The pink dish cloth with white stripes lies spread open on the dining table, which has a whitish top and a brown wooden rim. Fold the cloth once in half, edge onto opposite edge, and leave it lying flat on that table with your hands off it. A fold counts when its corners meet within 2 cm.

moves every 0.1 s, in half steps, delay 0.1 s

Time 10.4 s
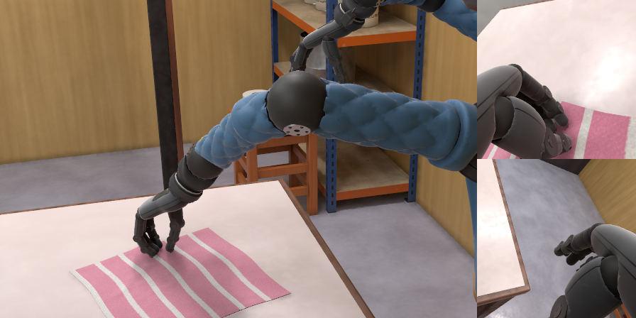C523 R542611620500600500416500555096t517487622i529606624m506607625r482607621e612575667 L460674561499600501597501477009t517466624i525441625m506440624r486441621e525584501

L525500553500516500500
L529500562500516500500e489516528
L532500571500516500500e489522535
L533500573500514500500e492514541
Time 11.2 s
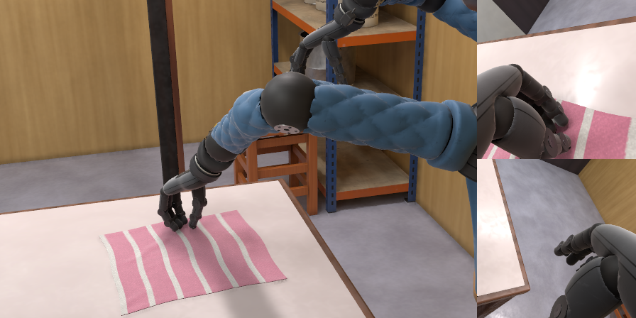C523 R542611620500600500416500555096t517487622i529606624m506607625r482607621e612574667 L472674590500600500589500455008t517465624i525441625m506440624r486441621e522588516

L528500558502516500500e493530527
L522496547500514500500t501504500i500496500m500497500r500497500e493534515
L515476527500508500500t501510499i501491500m500493500r499493500
L506456509t500509499
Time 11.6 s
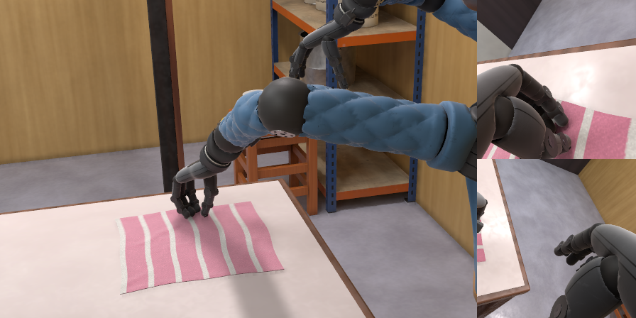C523 R542611620500600500416500555096t517487622i529606624m506607625r482607621e612575667 L476674601500600500584500446010t517466624i525440625m506440624r486440621e521593519

L504460501t500505500i500496500
L502484498
Lt500499501
L502498500
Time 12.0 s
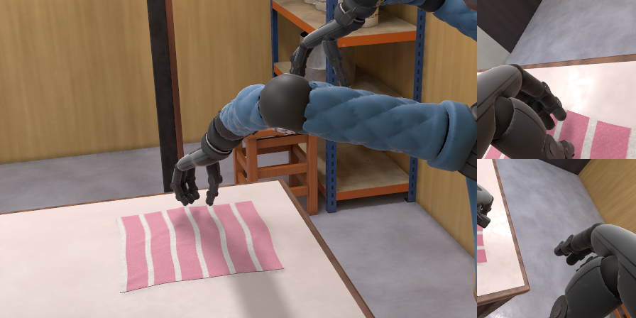C523 R542611620500600500416500555096t517487622i529606624m506607625r482607621e612575667 L477668602500600501584501445024t517474623i525433624m506434624r486434621e522590519

R500498500t500502501i500498501m500497500r500497500 L505496497
R489498496500494500500t500503501m500499500r500496500 L516490481500494502500
R475502491500486500500t500510503i500495502m500497501r500495500 L528484460500486502500
R460512486500478500500t500503501i500497501m500496500 L540478440500480500500
